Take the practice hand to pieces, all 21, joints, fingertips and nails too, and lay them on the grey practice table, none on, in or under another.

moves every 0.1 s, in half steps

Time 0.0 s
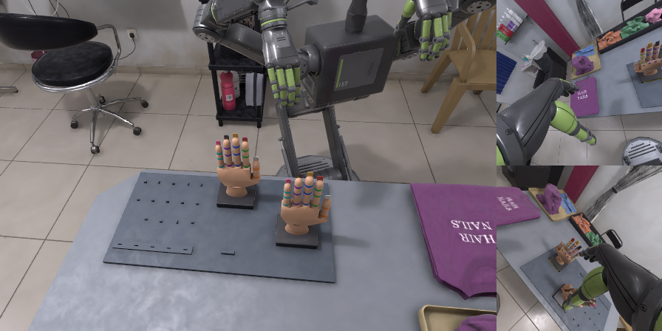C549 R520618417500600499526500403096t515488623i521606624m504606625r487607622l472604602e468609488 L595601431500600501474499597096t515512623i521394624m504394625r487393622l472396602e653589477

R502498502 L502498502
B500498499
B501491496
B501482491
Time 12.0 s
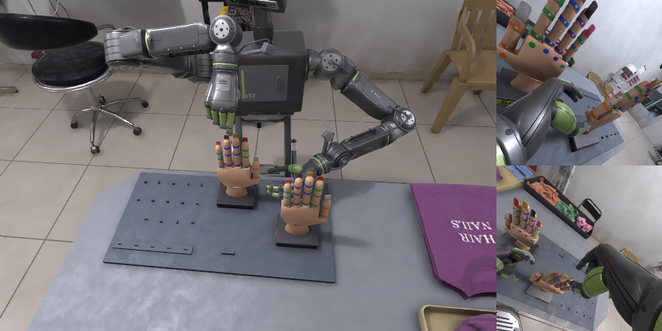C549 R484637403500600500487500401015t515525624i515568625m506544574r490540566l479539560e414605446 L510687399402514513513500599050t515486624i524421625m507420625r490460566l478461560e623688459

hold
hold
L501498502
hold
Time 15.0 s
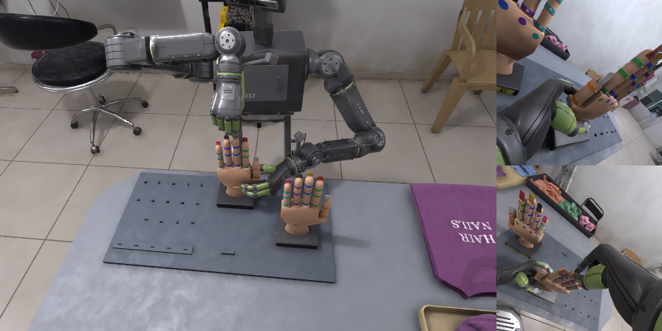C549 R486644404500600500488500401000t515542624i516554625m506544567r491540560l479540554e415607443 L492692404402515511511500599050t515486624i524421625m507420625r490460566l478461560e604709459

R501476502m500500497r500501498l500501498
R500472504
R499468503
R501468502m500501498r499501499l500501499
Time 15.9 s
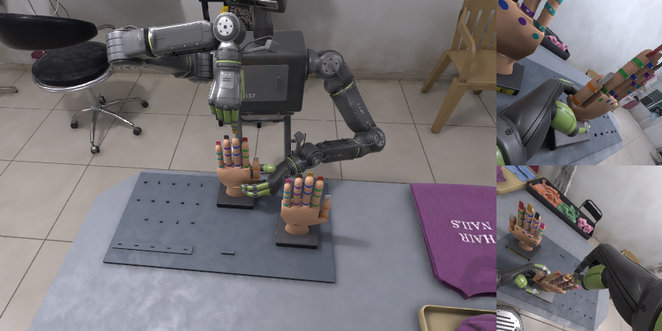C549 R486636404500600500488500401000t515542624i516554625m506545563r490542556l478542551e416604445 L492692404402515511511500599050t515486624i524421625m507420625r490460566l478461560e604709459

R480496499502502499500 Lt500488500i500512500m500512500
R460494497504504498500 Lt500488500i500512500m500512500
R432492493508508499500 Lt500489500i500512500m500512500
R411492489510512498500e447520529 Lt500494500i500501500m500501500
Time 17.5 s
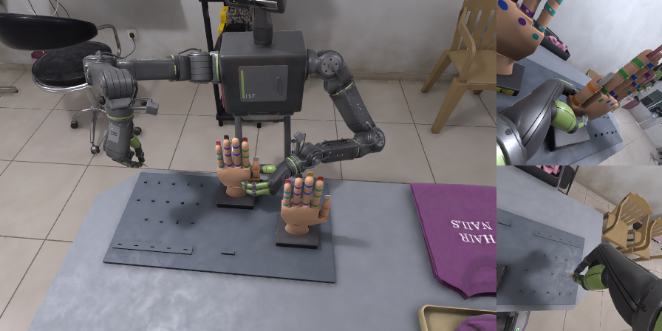C549 R417661396518594528456533417000t515542624i516554625m506545563r490542556l478541551e384631465 L491692404402515511511500599024t515472623i523433625m506433625r490460558l478460553e604709459

R420568490510516494500 L500502504
R420568490511516495500 L500506504
R420568490511516495500 Lr500498499
R420568490510516494500
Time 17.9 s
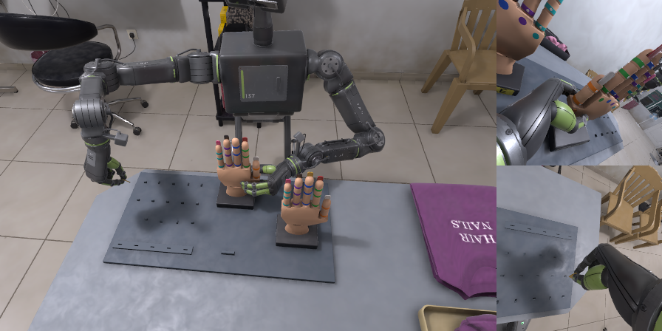C549 R400676393526590534449543426000t515542624i516554625m506545563r490542556l478541551e381638467 L491693404402514511511501599024t516472623i524433625m506433625r490459556l478459551e604709460

R422572489510516494500
R426574489511514495500
R440582492509512496500
R456588494506510498500e504520488
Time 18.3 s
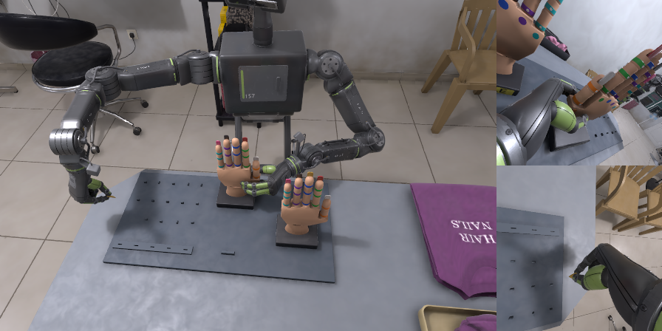C549 R384693391534586538443551435000t515542624i516554625m506545563r490542556l478541551e381643465 L491693404402514511511501599024t516472623i524433625m507433625r490457556l478459551e604709459

R476582499502506499500e501516493
R494568500500502500500
R503550501
R503530501
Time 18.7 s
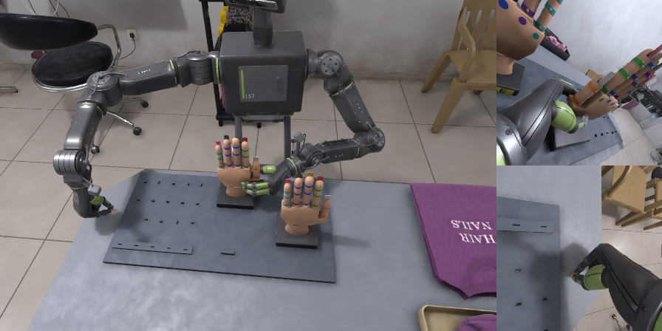C549 R381709391536585539442553438000t515542624i516554625m506545563r490542556l478542551e382647463 L491693404402514511511501599024t516472623i524433625m507433625r490457556l478459551e604709459

R503512501
Lt498492499m500505499
hold
hold
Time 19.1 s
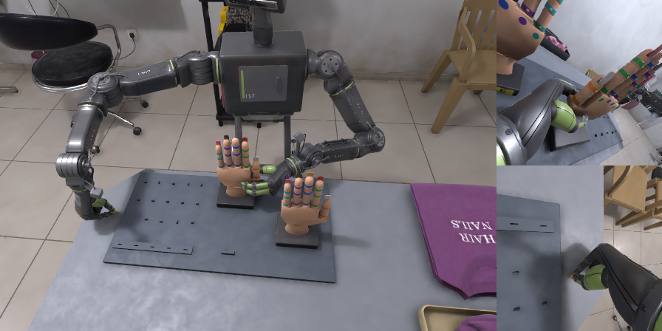C549 R381711391536585538442552438000t515542624i516554625m506545563r490542556l478542551e382647463 L492693404402514511511500599024t515472624i524433626m507433625r490457556l478459551e604709459

hold
hold
R503496503
hold
hold
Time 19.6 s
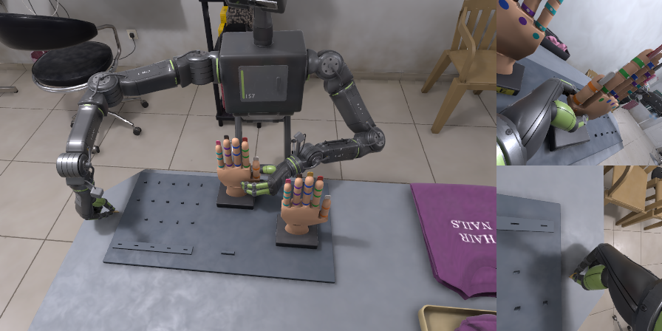C549 R381710391536585538442552438000t515542624i516554625m506545563r490542556l478542551e382647463 L492693404402514511511500599024t515471624i524433626m507433625r490457556l478459551e604709459

hold
R503498501t501505498i501494498 Lt499485495i499511497m499510496r500500501l500500501
Rt500501500i500499500 Lt500474490i498516495m499515494
Rt500498500i500502500 Lt501473489i498517494
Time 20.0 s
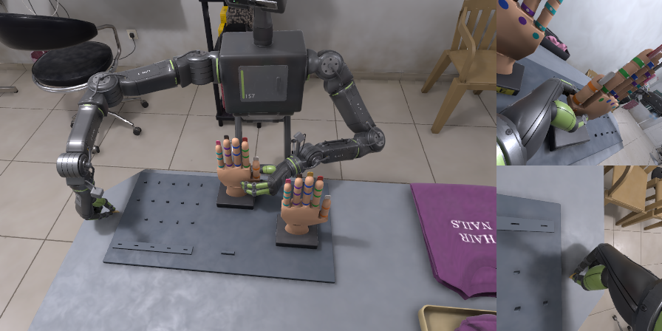C549 R381711391536585538442552438000t514541624i516555626m506545563r490542556l478541551e382647463 L491693404402514511511500599022t515470624i524433625m507433625r490457557l478459552e604709459

R500498500t500496500i499504500 Lt501472489i498518494m499517494r500500499l500500499
R492490492t500488499i499510499m500500502r500499502l500499501
R488476486t501484500i499514500m500501504r500497503l501497503
R491446484498498501500t500488500i499510500m500500505r500499506l501498505
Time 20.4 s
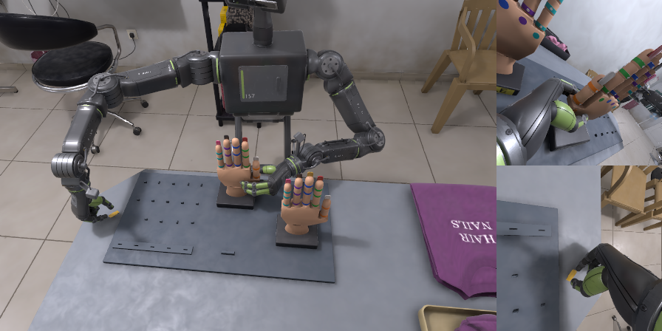C549 R379708389536585538442552438013t515528624i515567625m506545566r490540559l478539553e383647461 L491693404402515511511500599022t516471624i525434625m507434625r490458556l478459551e604709459

R502420490m500497505r500500504
R531410502493492503500t500499500m500498505r500499503l500500502
R561414512490486506500i500499500m500499505r500500502l500500504 L500504504
R579420519486482508500m500501503r500500502l500501503
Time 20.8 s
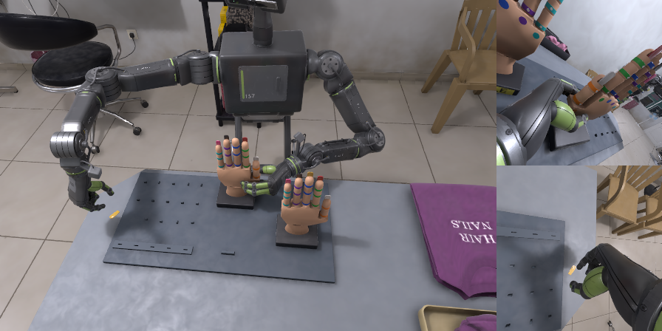C549 R387690389530589535445546430016t515525624i515569625m506543572r490540563l478539558e382642464 L492693404402515511511500599022t516471624i525434625m507434625r490458556l478459551e604709460

R588428520485482506500m500500502r500500502l501500502
R591432521485482506500m500500501r500500502l501500501
R591432521485482506500r500500502
R591432521485482506500e503474503
